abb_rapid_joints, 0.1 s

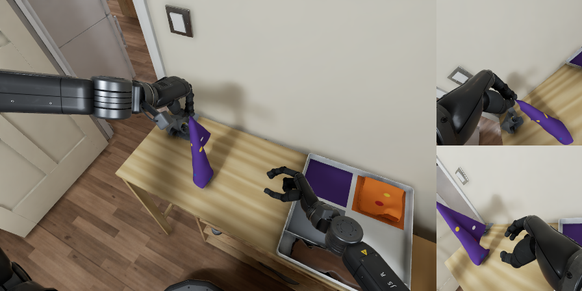R joints 72 53 -91 97 -13 12 154, 517 -80 981, -9 90 -42, 98 16 13, 33, tips 15 23 124, 24 71 125, 6 71 125, -10 40 66, -22 40 59. L joints -24 147 31 115 77 -32 76, 517 170 1167, 27 -5 -96, -95 16 -28, 0, tips 12 -40 125, 24 -47 125, 6 -48 125, -10 -43 56, -22 -42 51. Torso joints 312. Base. Camera 182 -123 1613, 50 31 -81, 47 -88 -5
T_ROB_R: MoveAbsJ [72.0,53.1,-91.3,97.0,-13.0,11.5,154.0], vmax, fine, tool0;
T_ROB_R: g_MoveTo 33.2;
T_ROB_R: Set_thumb [14.8,22.7,124.0];
T_ROB_R: Set_index [23.9,71.0,124.9];
T_ROB_R: Set_middle [6.3,70.8,125.0];
T_ROB_R: Set_ring [-9.9,40.0,65.8];
T_ROB_R: Set_little [-21.8,39.5,58.9];
T_ROB_L: MoveAbsJ [-23.7,146.9,31.5,114.8,76.5,-31.5,76.2], vmax, fine, tool0;
T_ROB_L: g_MoveTo 0.0;
T_ROB_L: Set_thumb [12.3,-39.6,124.6];
T_ROB_L: Set_index [24.3,-47.5,124.7];
T_ROB_L: Set_middle [5.8,-48.0,124.8];
T_ROB_L: Set_ring [-10.1,-43.1,55.9];
T_ROB_L: Set_little [-21.7,-41.7,50.9];
Set_torso [311.8];
Set_base [0.0,0.0,0.0];

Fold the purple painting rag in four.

T_ROB_R: g_MoveTo 33.3;
T_ROB_R: Set_thumb [14.9,22.5,124.1];
T_ROB_R: Set_little [-21.3,39.6,58.6];
T_ROB_L: MoveAbsJ [-27.5,146.7,39.2,110.1,83.3,-36.4,68.6], vmax, fine, tool0;
T_ROB_L: Set_thumb [15.9,-54.2,119.6];
T_ROB_L: Set_index [21.6,-41.9,122.6];
T_ROB_L: Set_middle [5.6,-43.8,122.6];
T_ROB_L: Set_ring [-10.1,-42.8,55.7];
T_ROB_L: Set_little [-21.0,-40.9,51.6];
